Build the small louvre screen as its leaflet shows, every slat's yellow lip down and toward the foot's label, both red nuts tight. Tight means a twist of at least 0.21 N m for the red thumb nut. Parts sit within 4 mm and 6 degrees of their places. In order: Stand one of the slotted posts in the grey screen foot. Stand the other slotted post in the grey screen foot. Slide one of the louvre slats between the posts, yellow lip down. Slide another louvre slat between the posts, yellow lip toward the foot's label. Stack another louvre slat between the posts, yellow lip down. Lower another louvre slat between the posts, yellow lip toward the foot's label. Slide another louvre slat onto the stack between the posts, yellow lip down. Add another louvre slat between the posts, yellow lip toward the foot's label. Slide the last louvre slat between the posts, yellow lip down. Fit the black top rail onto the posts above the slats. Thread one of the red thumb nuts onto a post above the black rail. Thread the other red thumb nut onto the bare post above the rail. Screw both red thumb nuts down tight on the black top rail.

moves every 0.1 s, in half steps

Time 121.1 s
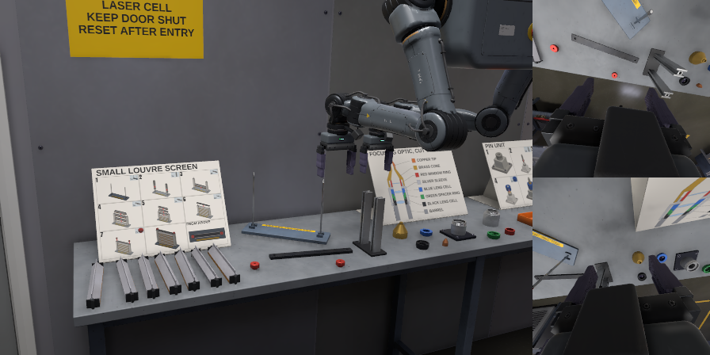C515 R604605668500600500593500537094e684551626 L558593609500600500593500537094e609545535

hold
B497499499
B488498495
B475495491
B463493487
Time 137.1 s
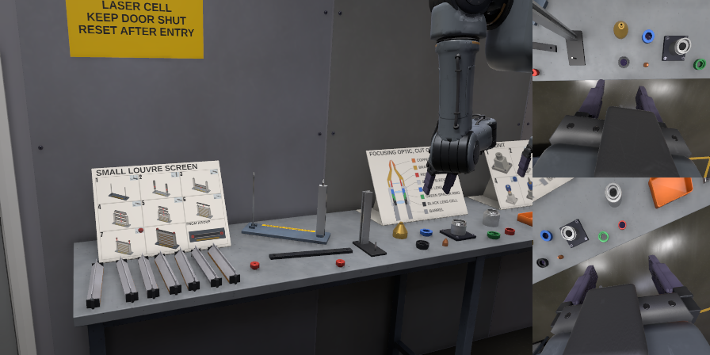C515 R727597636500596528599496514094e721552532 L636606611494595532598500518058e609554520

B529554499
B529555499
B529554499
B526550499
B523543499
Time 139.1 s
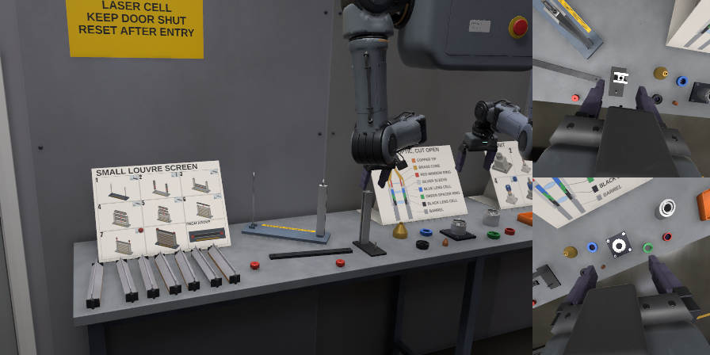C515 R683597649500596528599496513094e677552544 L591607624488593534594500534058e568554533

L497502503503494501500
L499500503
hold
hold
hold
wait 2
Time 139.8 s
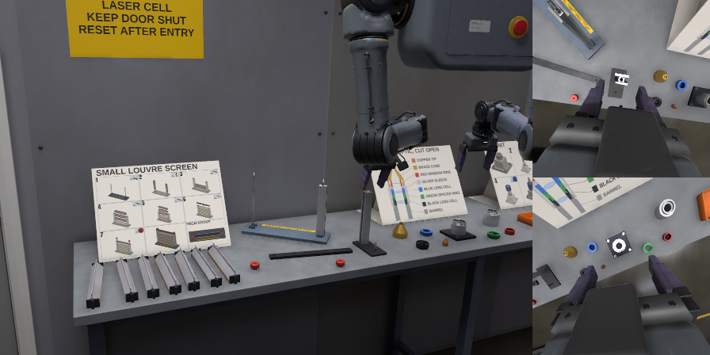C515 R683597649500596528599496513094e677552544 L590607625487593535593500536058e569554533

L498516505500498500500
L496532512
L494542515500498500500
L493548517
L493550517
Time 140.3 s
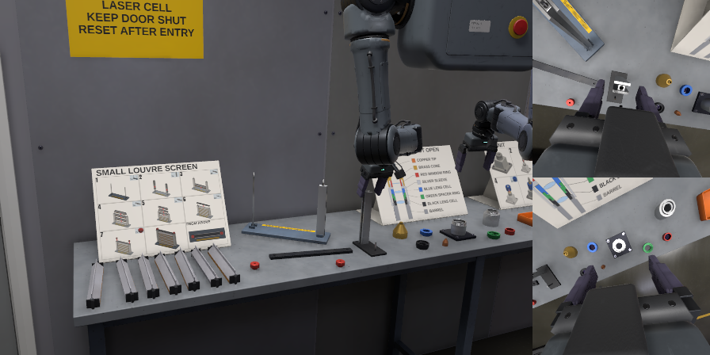C515 R683597649500596528599496513094e677552544 L589614628486593534593500538058e570554532

L493548517
L494536513
L497522510
L499512503
hold
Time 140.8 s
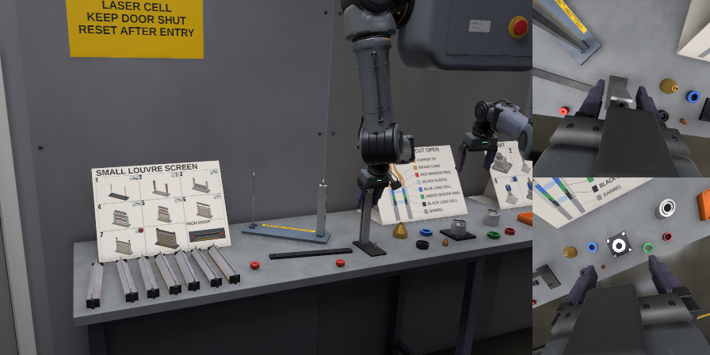C515 R683597649500596528599496513094e677552544 L588624631486593535593500538058e573553533

hold
hold
L501500502500500500460
L500500500500500500460
L500500500500500500460
hold
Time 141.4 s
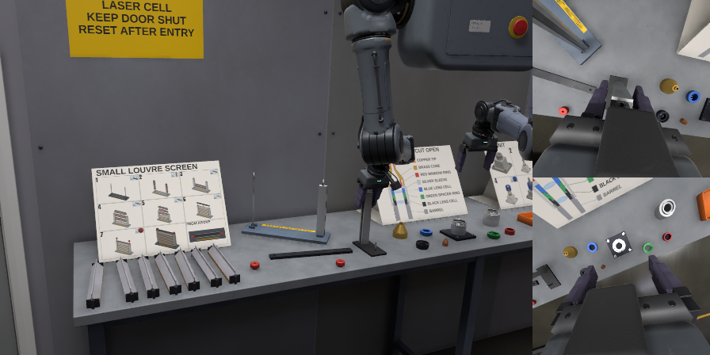C515 R683597649500596528599496513094e677552544 L588624631486593535593500538039e573553533

L500500500500500500469
hold
L501496502
L501480502500502500500
L499456503502504499500
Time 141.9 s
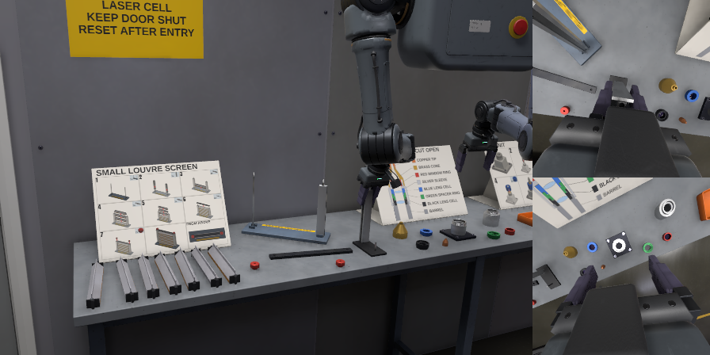C515 R683597648500596528599496513094e677552544 L588623631486593535593500537032e572553533

L497428503503512497500
L496406506504522492500
L481396511506530492500
L466400512506532494500
L454404514504530494500
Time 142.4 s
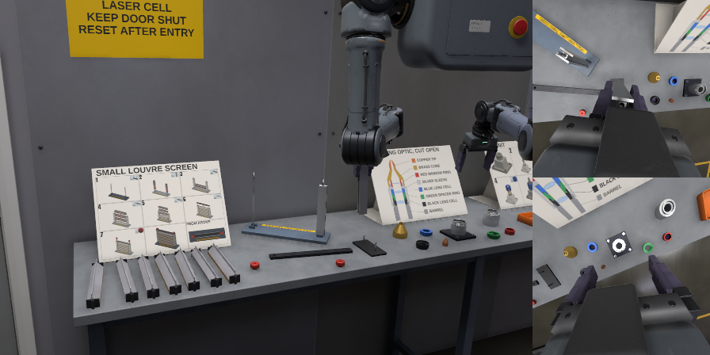C515 R683597649500596528599496513094e677552544 L583596633501592540599493514032e561554530

L448406516504524494500
L445408519506518498500
L441412518504512501500
L429422521503508503500
L417434524501504504500
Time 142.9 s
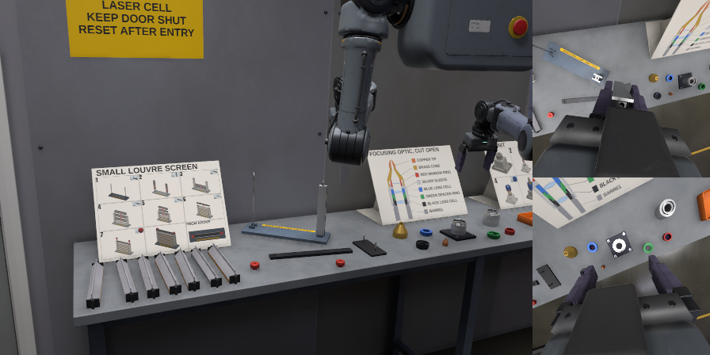C515 R683597649500596528599496513094e677552544 L565573638507590542600492500032e553554534

L409456525502502506500
L400472528503500508500
L396484530503500508500
L394488530500500506500
L396490530498502507500
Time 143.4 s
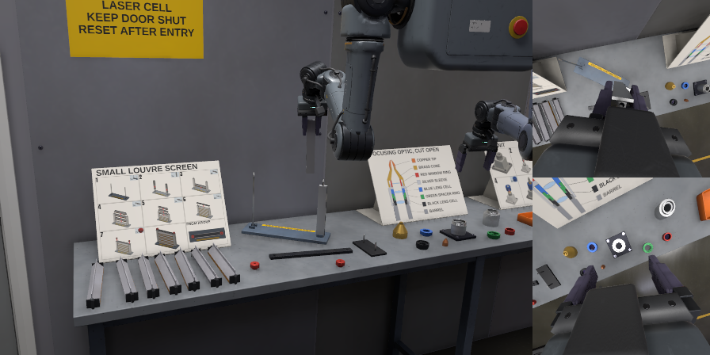C515 R683597649500596528599496513094e677552544 L538567646503590543600498498032e557554545

L394490530498504507500
L394492530498508505500
L397492532497514503500
L399490531497518503500
L400490530496520501500
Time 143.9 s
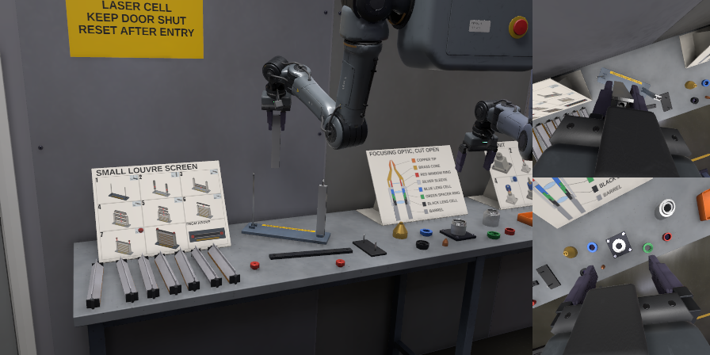C515 R683597649500596528599496513094e677552544 L512565654504591540599501488032e556551566

L410490527496522501500
L423490523496520501500
L448494516496514501500
L469496509498508501500
L484498503
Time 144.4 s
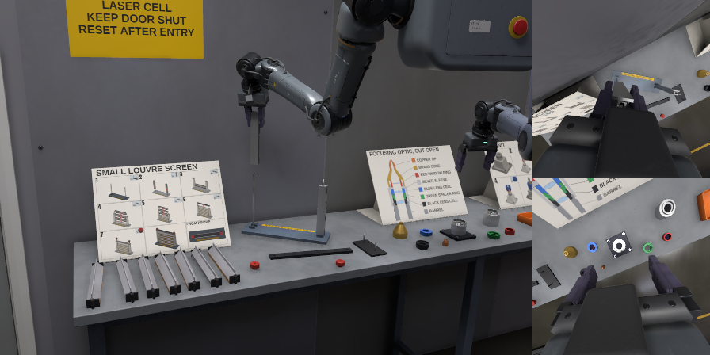C515 R683597649500596528599496513094e677552544 L494563659510593536596500472032e548544580

L492500503500502500500
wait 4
L500498500
hold
hold
L500516500
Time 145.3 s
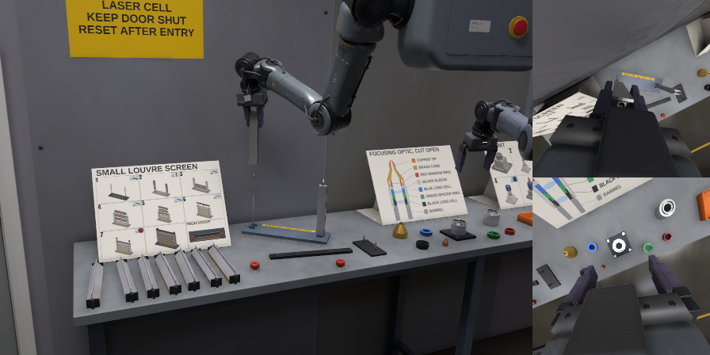C515 R683597649500596528599496513094e677552544 L494563659511593536596500472032e547543581

L501532502
L501536502
L501528502
L500524500
L500528500
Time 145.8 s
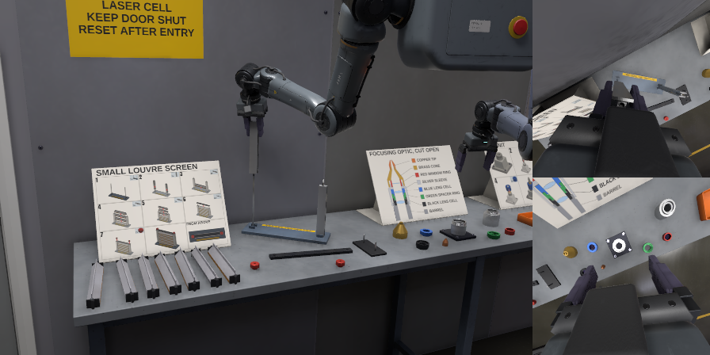C515 R683597649500596528599496513094e677552544 L494571659511593536596500472032e551544581

L500542500
L498560501
L500572500
L500578500
L500582500
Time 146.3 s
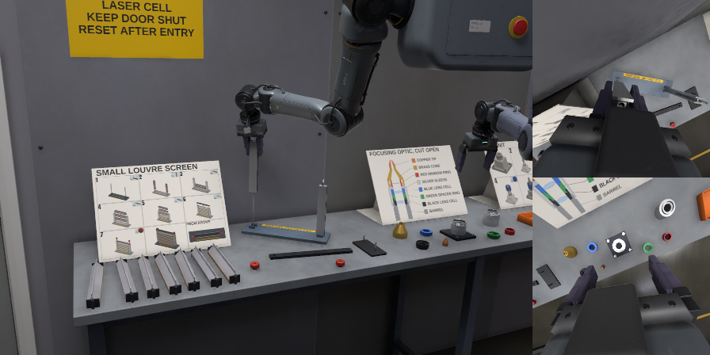C515 R683597649500596528599496513094e677552544 L494589660511593536596500472032e556543582

L500584500e512492515
L500582500e506490517
L500582500
L500578500
L500572500
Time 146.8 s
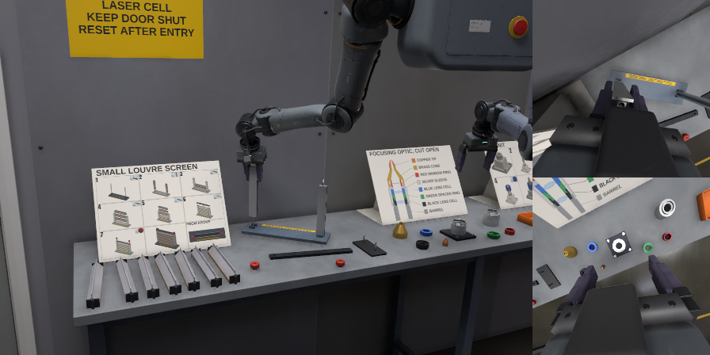C515 R683597648500596528599496513094e677552544 L494614660511593536596500471032e557541586

L498554501
L500538500
L500526500
L500518500
L500508500
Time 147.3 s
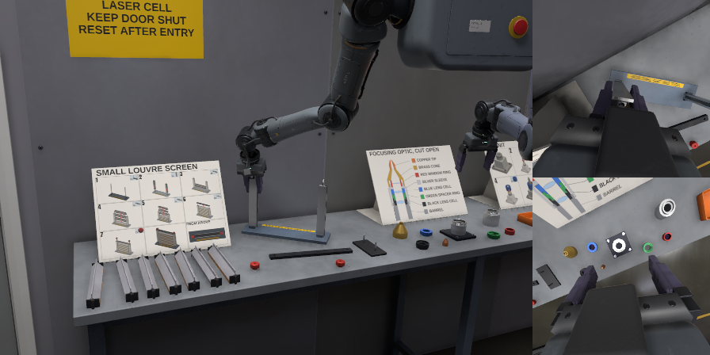C515 R683597648500596528599496513094e677552544 L494623660511593536596500472032e554540587

hold
hold
L500502500500500500518
hold
hold
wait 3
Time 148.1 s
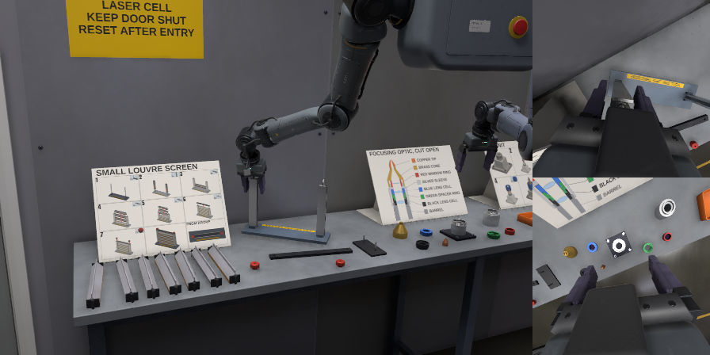C515 R683597649500596528599496513094e677552544 L494623660511593536596500472050e553540587

L496490495
L494474483498500501500
L489462462496502499500
L481452434493504498500
L475460411491500499500
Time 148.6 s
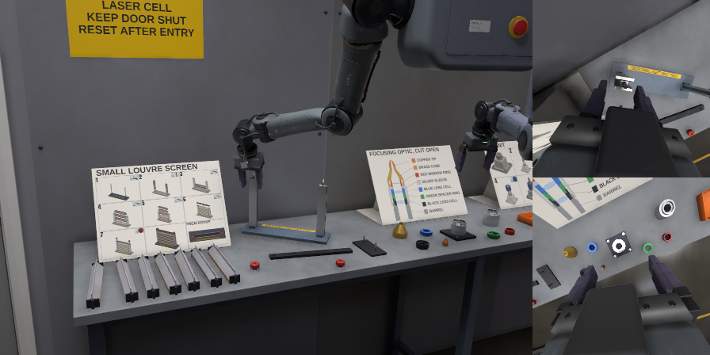C515 R683597649500596528599496513094e677552544 L491615651511594533595499470050e556544582

L475482398487492498500
L476508394482482498500
L473524397480474498500
L475532405482470496500
L476534413483468495500
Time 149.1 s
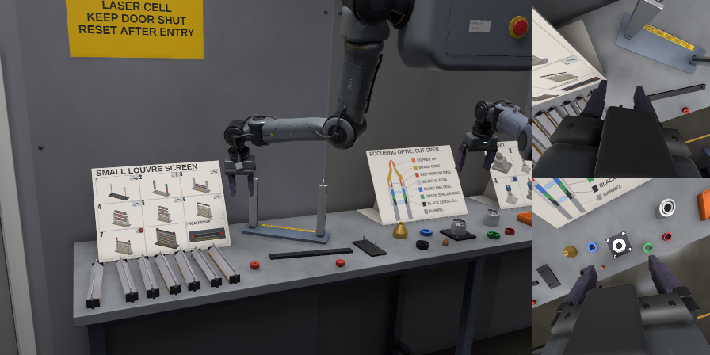C515 R683597648500596528599496513094e677552544 L484617624508598520599494489050e556550568

L478536419486466496500e490506478
L480536418486466496500e492506482
L483536415486466496500
L483540409487466498500
L485542402488468502500
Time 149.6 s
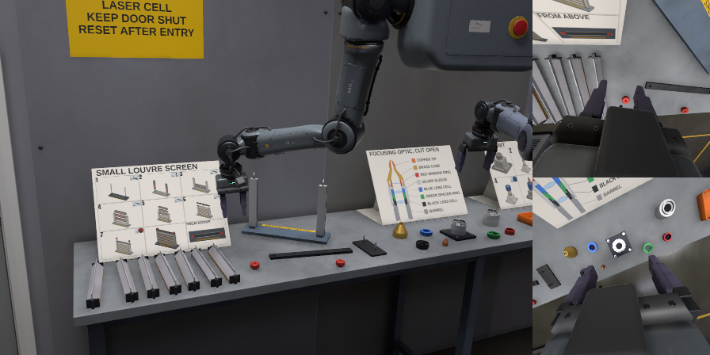C515 R683597649500596528599496513094e677552544 L479627600506599510597492522050e554552562

L489540400489474504500
L489538402489482504500
L491534412489488506500
L493526432491492505500
L500516458495496504500
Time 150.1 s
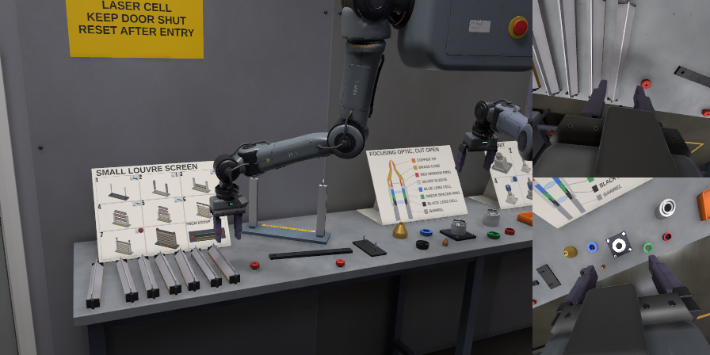C515 R683597648500596528599496513094e677552544 L476637576501600502592498538050e556553555

L498508477497498503500
L499504490
L499502496
hold
hold
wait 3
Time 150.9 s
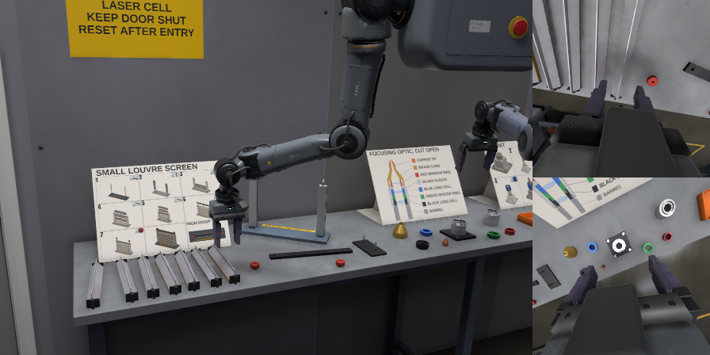C515 R683597649500596528599496513094e677552544 L476638573500600500592500539050e557554554

L497510510500500500472
L492522520
L487534530
L484542533e463488534
L486544532
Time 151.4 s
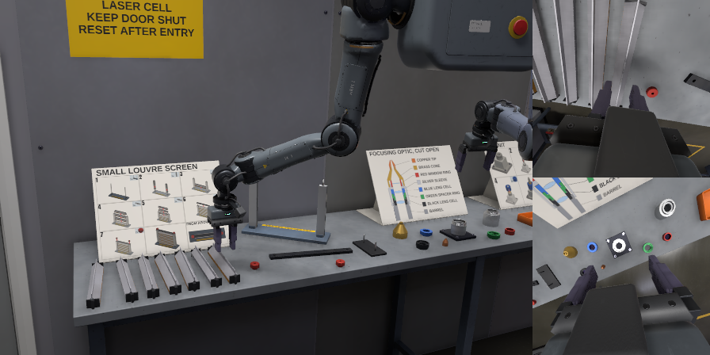C515 R683597648500596528599496513094e677552544 L473645578500600500592500539027e551552559

L488542527
L494534515
L500522506
L501510502
hold
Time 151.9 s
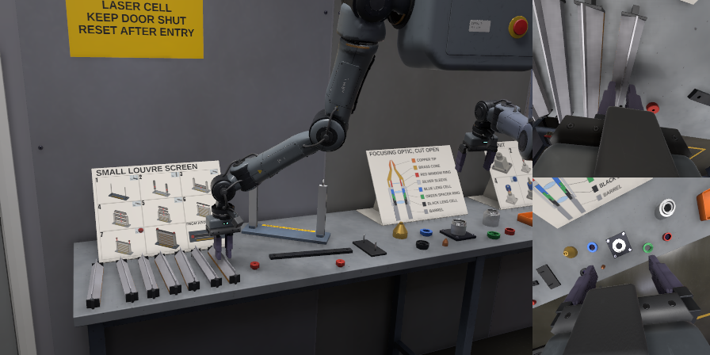C515 R683597649500596528599496513094e677552544 L472653582500600500592500539022e544550563

hold
hold
hold
hold
L500500500500500500478
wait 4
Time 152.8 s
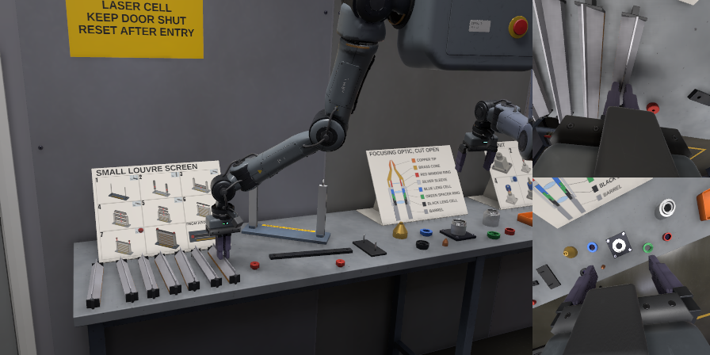C515 R683597649500596528599496513094e677552544 L472653582500600500592500539011e544550563

hold
hold
hold
L499490498
L499470498
L503444501500502500500
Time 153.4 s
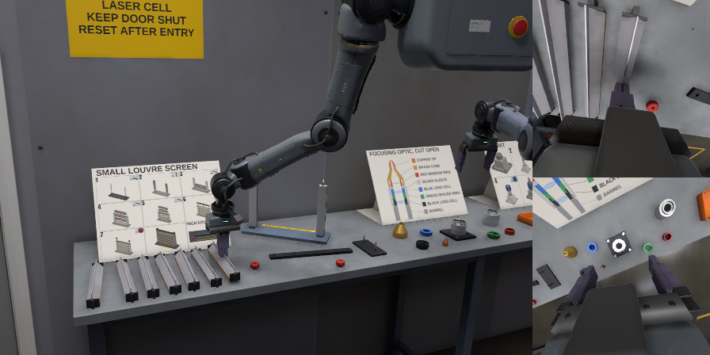C515 R683597649500596528599496513094e677552544 L472651582500600500592500539001e546551562

L506416506498508501500
L516404522498522501500
L530410543499540498500
L546426558499556498500
L555438568499568498500
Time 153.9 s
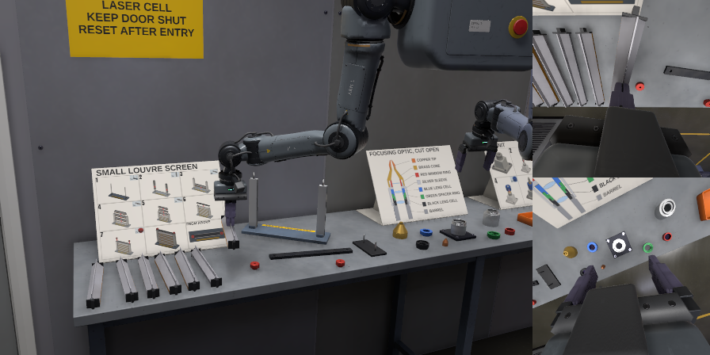C515 R683597649500596528599496513094e677552544 L478627590499600499599501512001e555554551

L562446574497574499500
L560450576498576501500
L560450576500578500500
L560450576499578498500
L558452575497576499500
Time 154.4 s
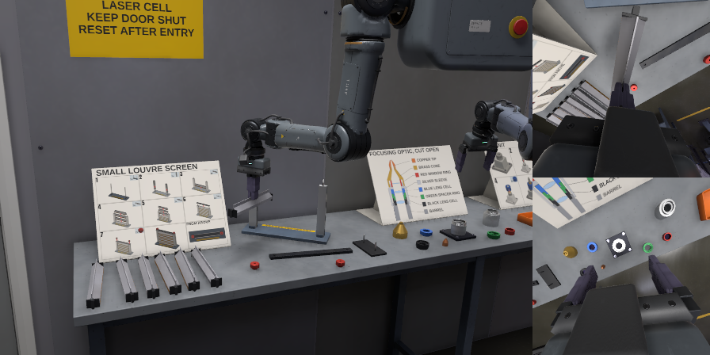C515 R683597648500596528599496513094e677552544 L495613611499600498583500444001e553554543

L559450577498576501500
L559450577500576500500
L560450576500576500500e485496531
L559450579500576500500
L559452577501574502500
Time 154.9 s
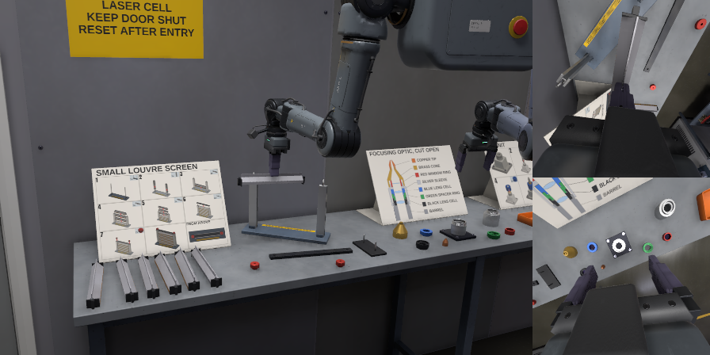C515 R683597649500596528599496513094e677552544 L511599632497600499525500403001e548553550

L557460571501570502500
L552472564500564500500
L539488550500548500500
L521504529502528499500
L508512512502514499500
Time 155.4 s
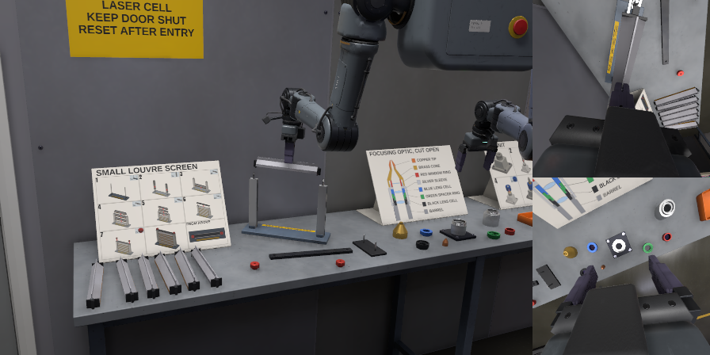C515 R683597649500596528599496513094e677552544 L523594647495600501474500403001e550552560

L504508505
hold
L500500500500500500500
hold
L500500500
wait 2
L500518500
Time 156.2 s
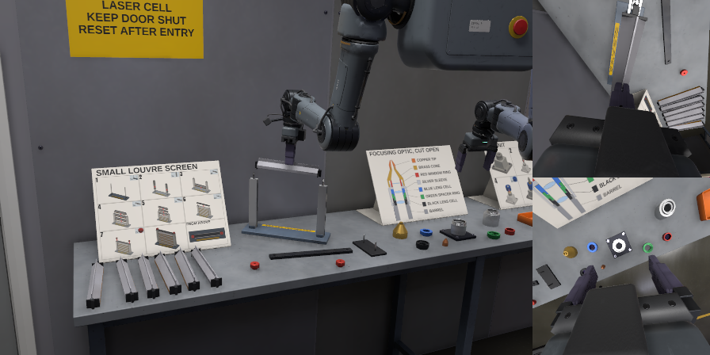C515 R683597649500596528599496513094e677552544 L524595647496600501472500404001e550552560

L500536500
L501540497
L504534499
L504528499
L504524499499500498500
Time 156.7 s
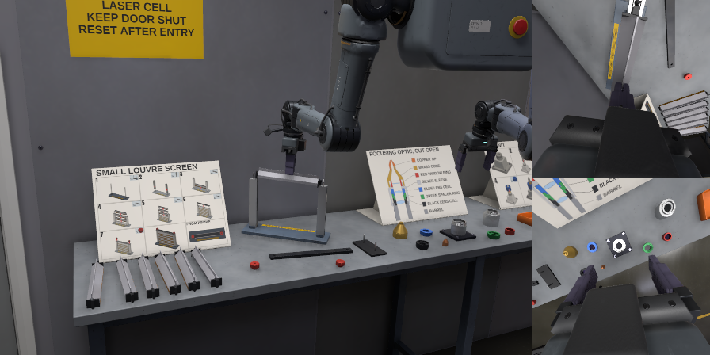C515 R683597649500596528599496513094e677552544 L524603647496600501472500404001e551552559

L500534500498500494500
L500548500497500492500
L500568500498500494500
L502582499
L502588499
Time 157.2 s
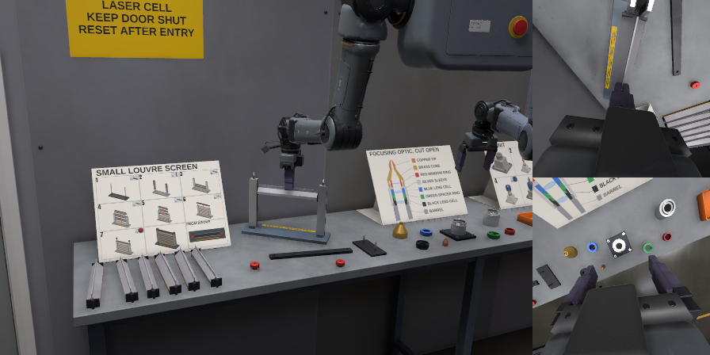C515 R683597649500596528599496513094e677552544 L524620647500600499472499404001e552551562

L502590499e503494520
L502590499
L504586499
L504574499
L504560499
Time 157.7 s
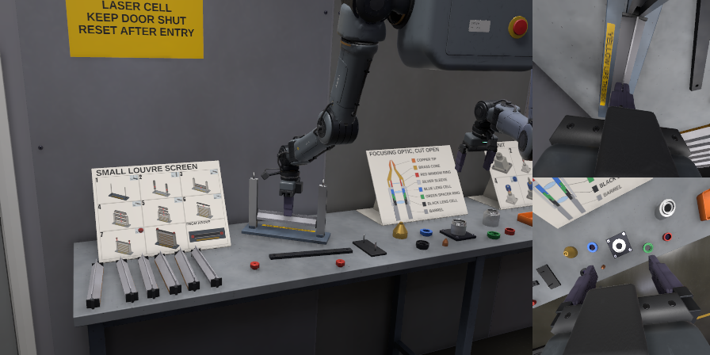C515 R683597649500596528599496513094e677552544 L524643647500600500472499404001e551549570

L502542499501500497500
L502526499
L502514499
hold
hold
L502502499500500500521
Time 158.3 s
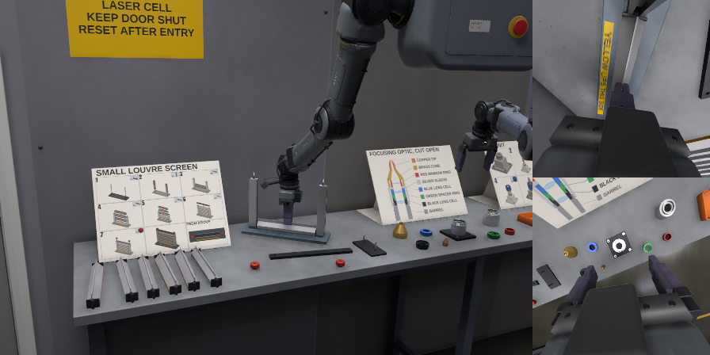C515 R683597649500596528599496513094e677552544 L524650647500600500472500404001e549547574

hold
hold
L502502499
hold
hold
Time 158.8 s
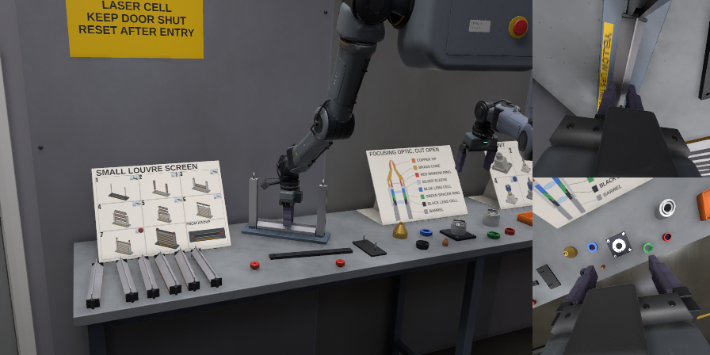C515 R683597649500596528599496513094e677552544 L524650647500600500472500404022e549547574

L499498498
L496484489
L490472472500498500500
L478478438500494500500
L467486410500486500500
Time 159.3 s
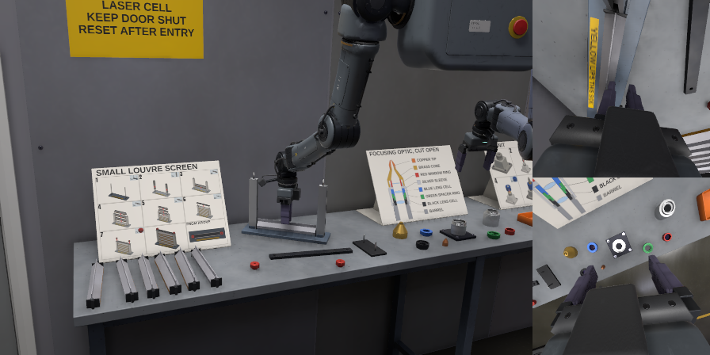C515 R683597649500596528599496513094e677552544 L521645638500600500475501403022e551551564

L456492397499474503500
L447494398499462504500e527514425
L439496405501446504500
L434496409501434504500
L431494418499428503500
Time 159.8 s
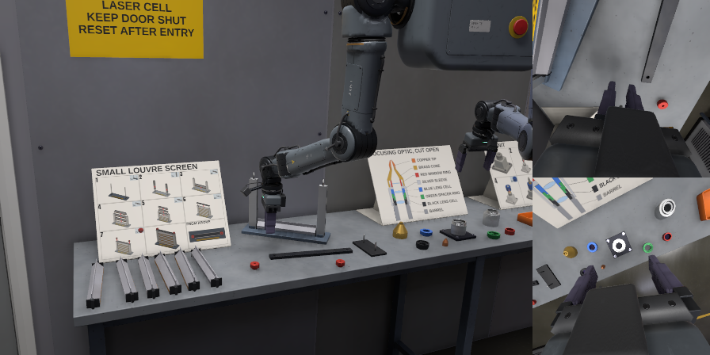C515 R683597648500596528599496513094e677552544 L505643611497600500522501402022e558554545

L433492428499424503500
L433494434498422501500
L431496435499424498500
L432494437502424499500
L433494436502424499500e491498529
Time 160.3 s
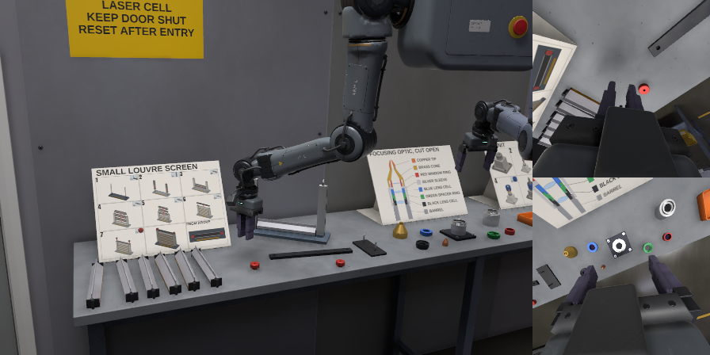C515 R683597649500596528599496513094e677552544 L486642593498600499582501443022e558554547

L435494434501424497500
L435492434501424497500
L434492432500422500500
L438492432500424500500
L444490437500432500500
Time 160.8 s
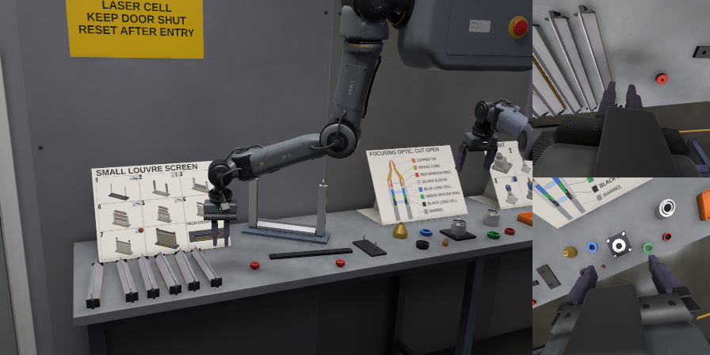C515 R683597649500596528599496513094e677552544 L469640575500600501599500512022e551553554

L452490442500442500500
L467492461498458501500
L481496477498476501500
L492498490500488500500
L496500495500494500500
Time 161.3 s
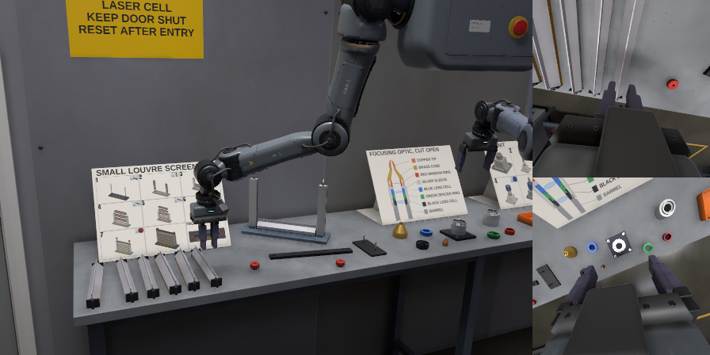C515 R683597649500596528599496513094e677552544 L463638567500600500592500539022e545552556

hold
hold
hold
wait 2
L497510510
L492522520e477492519
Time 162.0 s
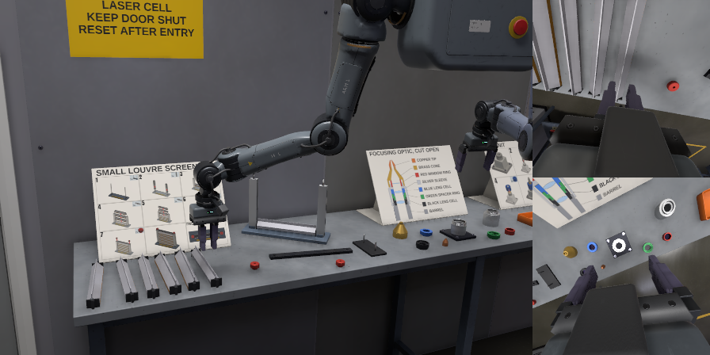C515 R683597648500596528599496513094e677552544 L462640568500600500592500540022e544552556

L485532531e464486525
L485540535e455484524
L485544531
L490542525
L493534515
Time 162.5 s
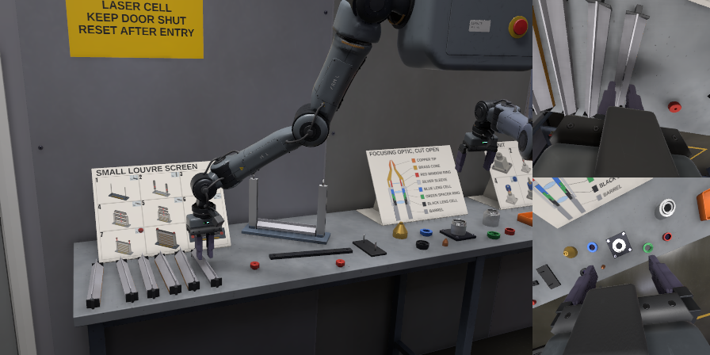C515 R683597649500596528599496513094e677552544 L459651576500600500592500540022e533547562

L498522507
L501510502
hold
hold
L500500500500500500478
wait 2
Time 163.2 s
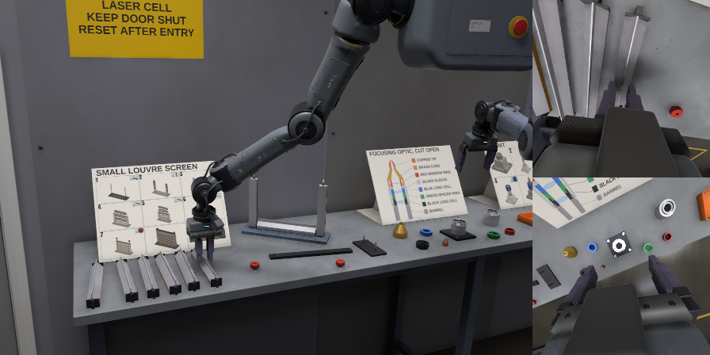C515 R683597649500596528599496513094e677552544 L458653576500600500592500540022e530546562

hold
hold
hold
L499498498
L503480497499500498500
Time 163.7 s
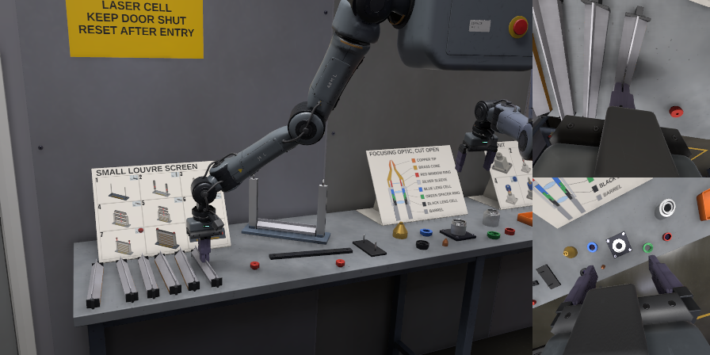C515 R683597649500596528599496513094e677552544 L458653576500600500592500540001e530546562

L507458495496498495500
L513432495495494493500
L521410499497490491500
L536406513499482492500
L546412529502472493500
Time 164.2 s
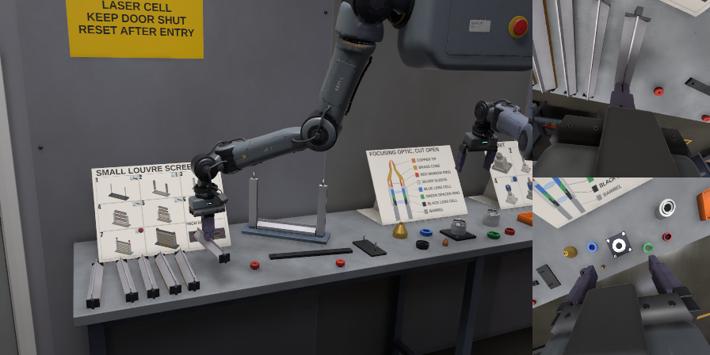C515 R683597648500596528599496513094e677552544 L463633576506600498588496547001e541550559

L550428535502466495500
L545440537504464499500
L543450538504464501500
L538456537505464502500
L533460535504462505500
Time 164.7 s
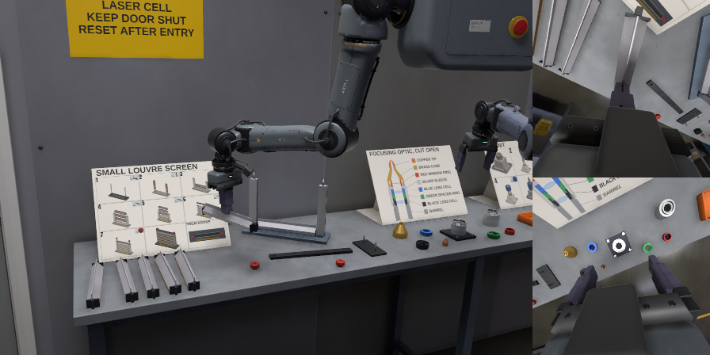C515 R683597649500596528599496513094e677552544 L476617586505600504568493573001e548553552

L531462534504462505500
L531464534503464508500
L529466534503464508500e508504463
L528466537501464510500e505504460
L528468537501466510500e490500459
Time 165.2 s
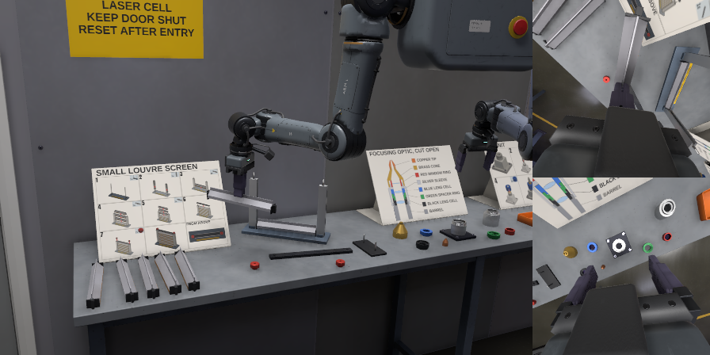C515 R683597648500596528599496513094e677552544 L484607596495600507539496592001e550554543

L530470543501464510500e471498459
L535472547500464511500e453492461
L543470557497464510500e431484471
L549470568498466507500e415478494
L554472576498474505500e416476525
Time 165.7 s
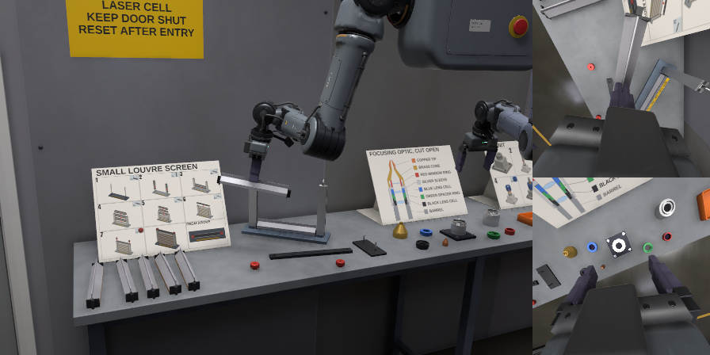C515 R683597648500596528599496513094e677552544 L495599610483599502506499600001e535551535

L559474583497484503500e434478553
L560476587499498498500e467486569
L561478589499510492500e501496576
L561482591500520487500e527502577
L561486589502528487500
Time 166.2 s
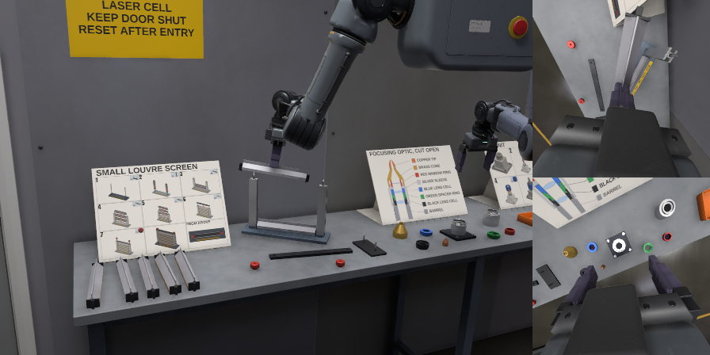C515 R683597649500596528599496513094e677552544 L511593634486599500507502600001e528548553

L553496575500528487500
L543504557500526489500
L525506536501518491500
L513508519501510496500
L505506509499506498500
